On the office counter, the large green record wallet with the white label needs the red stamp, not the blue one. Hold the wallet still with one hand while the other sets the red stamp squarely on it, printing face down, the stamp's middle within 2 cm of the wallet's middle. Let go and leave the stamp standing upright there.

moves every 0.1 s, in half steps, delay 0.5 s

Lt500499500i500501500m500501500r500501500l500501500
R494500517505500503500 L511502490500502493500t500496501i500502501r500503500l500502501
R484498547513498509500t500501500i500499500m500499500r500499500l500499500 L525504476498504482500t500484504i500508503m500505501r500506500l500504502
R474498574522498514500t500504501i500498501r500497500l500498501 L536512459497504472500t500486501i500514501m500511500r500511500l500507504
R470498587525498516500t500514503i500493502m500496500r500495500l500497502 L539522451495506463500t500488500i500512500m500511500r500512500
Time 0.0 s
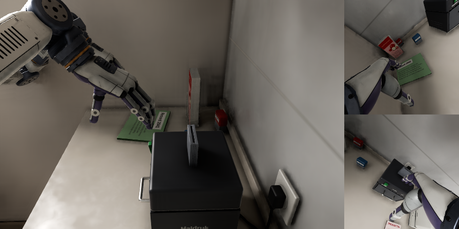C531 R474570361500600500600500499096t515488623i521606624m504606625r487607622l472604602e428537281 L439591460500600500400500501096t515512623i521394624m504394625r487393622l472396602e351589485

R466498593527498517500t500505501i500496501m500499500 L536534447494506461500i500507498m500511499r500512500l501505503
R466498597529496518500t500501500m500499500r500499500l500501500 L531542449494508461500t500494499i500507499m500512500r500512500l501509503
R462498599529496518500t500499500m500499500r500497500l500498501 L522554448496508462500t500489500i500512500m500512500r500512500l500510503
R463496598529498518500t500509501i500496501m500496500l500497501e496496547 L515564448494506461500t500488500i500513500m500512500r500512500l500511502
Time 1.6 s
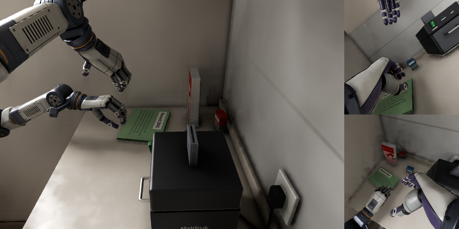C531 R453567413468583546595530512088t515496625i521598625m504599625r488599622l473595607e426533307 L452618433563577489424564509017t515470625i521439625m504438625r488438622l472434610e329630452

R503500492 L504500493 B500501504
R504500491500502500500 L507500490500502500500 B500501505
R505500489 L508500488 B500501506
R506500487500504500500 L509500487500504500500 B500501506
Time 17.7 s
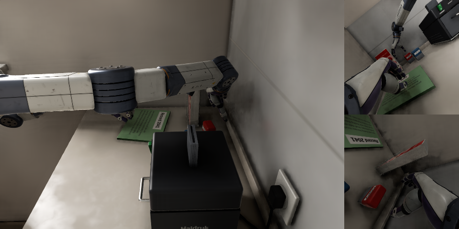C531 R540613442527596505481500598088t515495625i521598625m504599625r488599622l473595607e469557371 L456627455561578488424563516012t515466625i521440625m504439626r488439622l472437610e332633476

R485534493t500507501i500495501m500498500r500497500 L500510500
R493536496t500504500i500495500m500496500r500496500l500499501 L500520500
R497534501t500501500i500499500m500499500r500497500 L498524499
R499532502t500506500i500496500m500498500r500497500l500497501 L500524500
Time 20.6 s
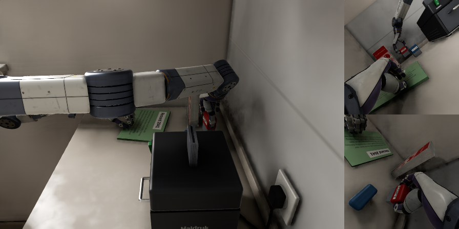C531 R531615435511599499482503598055t515512624i521582625m504582625r488576622l472578609e468556366 L456634455562577488424563516010t515464624i521440625m504439626r488439622l472437610e329634475

R393500514502514501500e479496427
R393516526502518501500e484506447 Lt500517503
R400522540500518500500t500516498e489500469
R410526554500520500500e498492499
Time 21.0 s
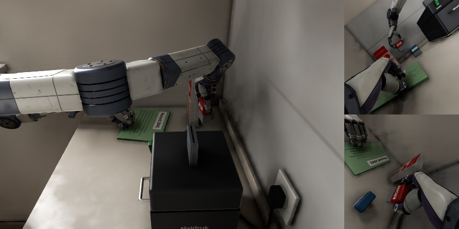C531 R523599435511599499482503598055t515512624i521582625m504582625r488576622l472578609e466549354 L456634455562577487424563516011t515465624i521440625m504439626r488439622l472437610e329634475

R421528563500520500500i499489499e505484522 Lt500517503
R430530567500518500500
R438530562501516498500 Lt500518503
R444532557501516498500
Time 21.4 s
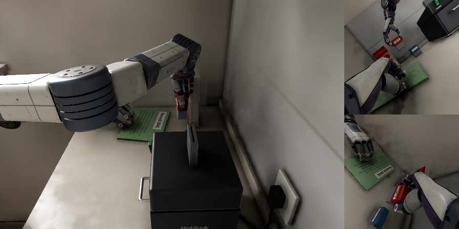C531 R504599437512599499490503599055t515512624i521582625m504582625r488576622l472578609e463549344 L456634455562577488424563516011t515465624i521440625m504439626r488439622l472437610e330634475

R453534551501514498500
R461540546500512500500
R467542540e511512543 Lt499518502
R472542532
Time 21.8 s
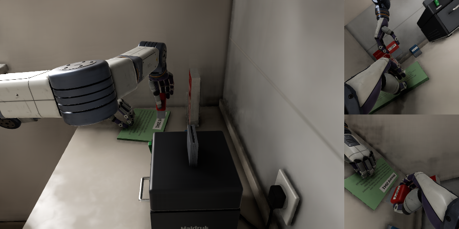C531 R487605449512599497503503600055t515512624i521582625m504582625r488576622l472578609e464547347 L456634455562577488424563516011t515466624i521440625m504439626r488439622l472437610e330634475

R481542521
R489538514
R496534507
R498526503
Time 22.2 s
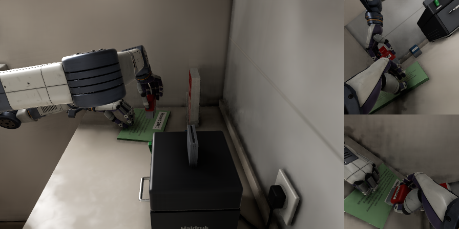C531 R476613460513599496514503599055t515512624i521582625m504582625r488576622l472578609e466545359 L456634455562577488424563516012t515466624i521440625m504439626r488439622l472437610e330634475

R499522502
R501514503
hold
R501506498500502500500t501518498i500489499
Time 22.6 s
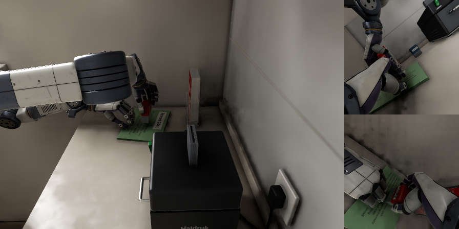C531 R472620464513599496514503599055t515512624i521582625m504582625r488576622l472578609e467548363 L456634455562577488424563516012t515466624i521440625m504439626r488439622l472437610e330634475

hold
hold
hold
R502504501t501509500i500494500m500497500
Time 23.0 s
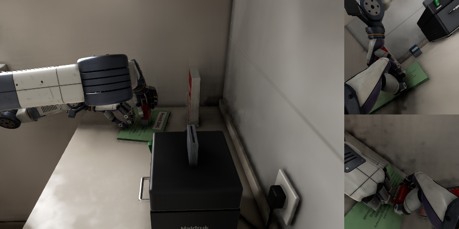C531 R472624465513599496514502599055t515512624i521582625m504582625r488575622l472578609e468549364 L456634455562577488424563516012t515466624i521440625m504439626r488439622l472437610e330634475

R502502501t500499500i500499500m500499500 Lt500517503
R503500499t500498500i500502500m500502500r500502500l500502500
R501494498t500496500i500504500m500504500r500505500l500505500 Lt500516503
R501472498t500490500i500511500m500511500r500513500l500513499 Lt500516502
R500448500t500487500i500515500m500514500r500517500l500515498e495476490 L499512502
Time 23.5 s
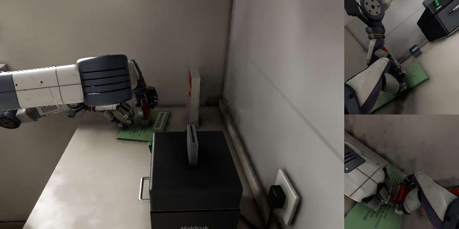C531 R472624465513599496515502599055t514512624i521582625m504582625r488575622l472578609e468550364 L455633455562577488424563516012t515467624i521440625m504439626r488439622l472437610e329634475

R501424498t501490500i500510500m500510500r500516500e493468486 L494494501
R502410497t501496500m500504500e491464485 L486472500
R503410495l500503498 L470452502
R503424492 L457444501t499500500
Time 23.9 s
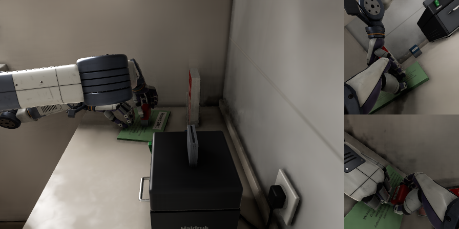C531 R472622464513599496515502599066t514506625i521587626m504587626r487581622l472584609e467549364 L455633455562577488424563516012t515466625i521440625m504439626r488439622l472437610e329634475

R503454495 L451450502t500489499
R502484497 L458462502t500486498
L476478501e487500513
L491492499e495498511
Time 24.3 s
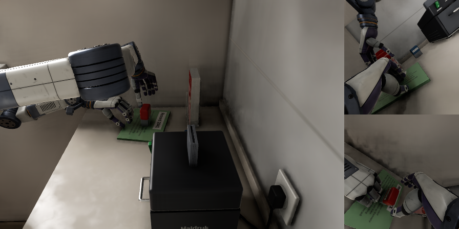C531 R472605464513599496515502599085t515497625i521597626m504597626r487597622l472595607e466542360 L453628455561578488424563516027t515481626i521440625m504439626r488439622l472437610e328634476

L500500500
Lt500499500
L500500500
hold
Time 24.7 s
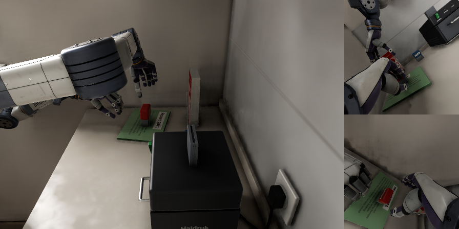C531 R472599463513599496515502599085t515497625i521597626m504597626r487597622l473594607e465541359 L445620455562578488424563516016t515470625i521440625m504439626r488439622l472437610e325635477

hold
hold
hold
hold
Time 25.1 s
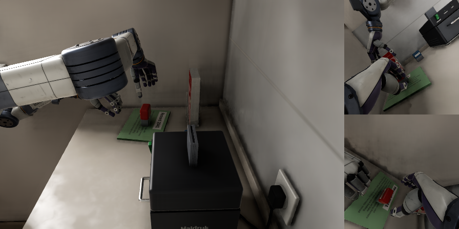C531 R472599463513599496515502599085t515497625i521597626m504597626r487597622l473594608e465541359 L444620455561578488424563516013t515467624i521440625m504439626r488439622l472437610e324635479

hold
hold
hold
hold
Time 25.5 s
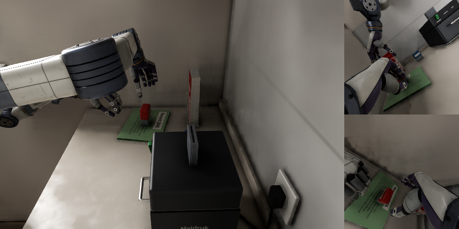C531 R473599463513599496515502599085t515497625i521597626m504597626r487597622l473594608e465541359 L444620455561578488424563516013t515467625i521440625m504439626r488439622l472437610e324635479

hold
hold
hold
hold
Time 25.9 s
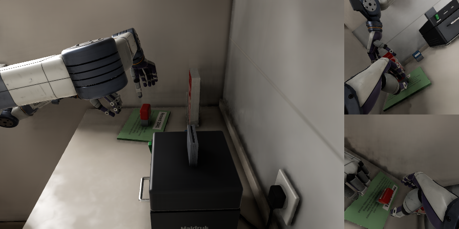C531 R473599463513599496515502599085t515497625i521597626m504597626r487597622l473594608e465541359 L444620455561578488424563516013t515467625i521440625m504439626r488439622l472437610e324635479

done
